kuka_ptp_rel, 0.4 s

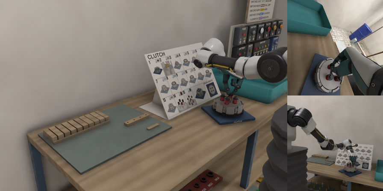R joints 46 9 42 -25 -110 122, 501 -414 102, 0 0 -100, -69 -72 0, 1, tips 16 35 125, 16 57 125, 7 45 63, -10 42 56, -22 42 51. Torso joints 439. Base. Camera -14 593 512, 68 -63 -37, -68 -73 -1

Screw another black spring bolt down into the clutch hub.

PTP_REL {A1 -12.98, A2 0.25, A3 22.26, A4 -4.27, A5 8.88, A6 -29.72}
GRIP(8.2)
SET_thumb({thumb_x -0.6, thumb_y -17.5, thumb_z 3.8})
SET_index({index_x -2.1, index_y 16.4, index_z 3.7})
SET_middle({middle_x 0.0, middle_y 0.0, middle_z 1.1})
